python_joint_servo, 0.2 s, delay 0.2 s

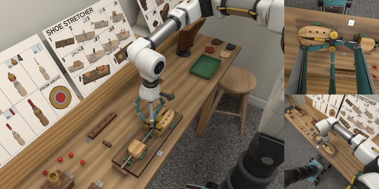R joints 79 29 -101 102 -104 76 -167, 422 -21 68, 0 0 -100, 46 89 0, 28, tips 0 -19 199, 22 5 199, -15 14 199. Torso joints 422. Base. Camera 125 551 835, 36 -62 -69, -87 -50 0
arm.servo_j([1.371, 0.503, -1.757, 1.772, -1.818, 1.332, -2.914])
arm.gripper.move(0.028)
arm.move_thumb(0.000, -0.019, 0.199)
arm.move_index(0.022, 0.005, 0.199)
arm.move_middle(-0.015, 0.014, 0.199)
torso.move(0.422)
base.move(0.000, 0.000, 0.000)

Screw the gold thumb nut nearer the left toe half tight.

arm.servo_j([1.576, 0.438, -2.021, 1.766, -1.672, 1.128, -3.000])
arm.gripper.move(0.030)
arm.move_thumb(0.000, -0.020, 0.199)
arm.move_index(0.020, 0.009, 0.199)
arm.move_middle(-0.018, 0.013, 0.199)
